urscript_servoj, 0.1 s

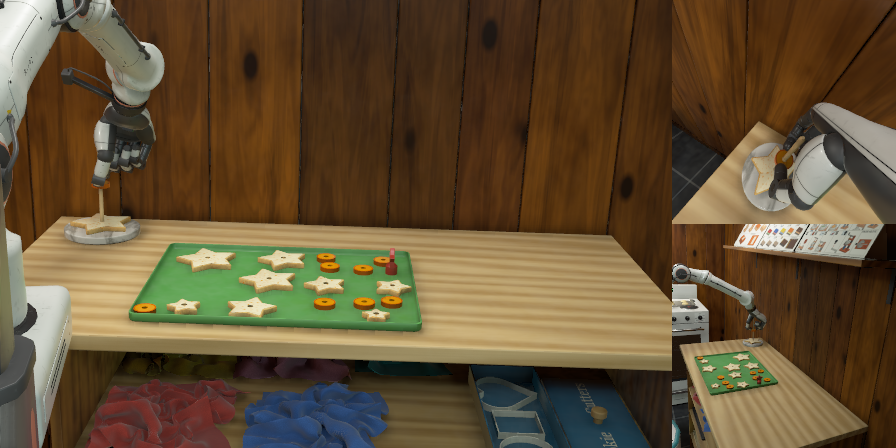R joints 15 54 62 18 45 -37, 848 -93 99, -8 27 -96, 99 -5 -10, 15, tips 25 40 155, 25 89 156, 9 63 93, -14 60 82, -31 58 75. Torso joints 538. Base. Camera -947 -254 573, 94 -17 -29, -17 -99 3
servoj([0.2539, 0.9474, 1.0757, 0.3189, 0.7801, -0.6396])
rq_move(227)
set_thumb([0.025, 0.040, 0.155])
set_index([0.025, 0.089, 0.156])
set_middle([0.009, 0.063, 0.093])
set_ring([-0.014, 0.060, 0.082])
set_little([-0.031, 0.058, 0.075])
set_torso([0.538])
set_base([0.000, 0.000, 0.0000])

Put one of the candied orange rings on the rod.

servoj([0.2536, 0.9982, 1.0814, 0.3771, 0.7172, -0.6695])
rq_move(255)
set_thumb([0.026, 0.047, 0.153])
set_index([0.026, 0.084, 0.154])
set_middle([0.009, 0.064, 0.090])
set_ring([-0.014, 0.061, 0.080])
set_little([-0.031, 0.059, 0.073])
